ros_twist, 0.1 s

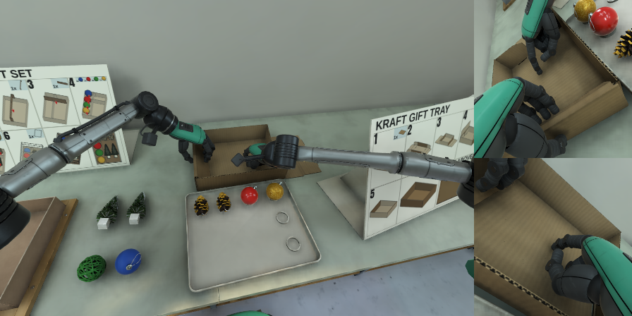R 523 -188 6, 6 1 -100, 100 0 6, 0, tips 32 78 94, 29 110 121, 5 41 64, -10 38 59, -22 38 54. L 580 -15 39, 0 -3 -100, 3 100 -3, 30, tips 15 -28 123, 21 -72 125, 4 -73 125, -13 -71 122, -28 -71 110. Base. Head -14 38. Camera 140 -20 484, 67 -19 -72, -24 -97 3

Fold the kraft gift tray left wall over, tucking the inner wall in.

right_twist: {linear: {x: 0.000, y: 0.000, z: 0.000}, angular: {x: 0.00, y: 0.00, z: 0.00}}
right_gripper: {position: 0.000}
right_thumb: {thumb_x: 0.000, thumb_y: 0.000, thumb_z: 0.000}
right_index: {index_x: 0.000, index_y: 0.000, index_z: 0.000}
right_middle: {middle_x: 0.000, middle_y: 0.000, middle_z: 0.000}
right_ring: {ring_x: 0.000, ring_y: 0.000, ring_z: 0.000}
right_little: {little_x: 0.000, little_y: 0.000, little_z: 0.000}
left_twist: {linear: {x: -0.002, y: -0.012, z: 0.015}, angular: {x: -0.10, y: -0.01, z: -0.01}}
left_gripper: {position: 0.015}
left_thumb: {thumb_x: 0.000, thumb_y: 0.000, thumb_z: 0.000}
left_index: {index_x: 0.000, index_y: 0.000, index_z: 0.000}
left_middle: {middle_x: 0.000, middle_y: 0.000, middle_z: 0.000}
left_ring: {ring_x: 0.000, ring_y: 0.000, ring_z: 0.000}
left_little: {little_x: 0.000, little_y: 0.000, little_z: 0.000}
cmd_vel: {linear: {x: 0.000, y: 0.000}, angular: {z: 0.00}}
head: {pan: 0.00, tilt: 0.00}
